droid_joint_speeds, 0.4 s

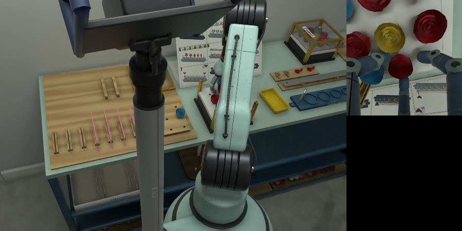R joints 28 35 97 6 41 -76, 448 -248 101, 0 0 -100, 72 70 0, 47, tips 0 -33 147, 27 15 146, -27 16 146. Torso joints 272. Base. Camera -389 317 1030, 60 -26 -75, -32 -94 7

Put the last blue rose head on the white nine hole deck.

[0.03, 0.00, -0.03, 0.00, 0.03, -0.03, 0.66, 0.000, 0.000, 0.000, 0.000, 0.000, 0.000, -0.002, 0.002, 0.001, 0.000, 0.000, 0.000, 0.000]
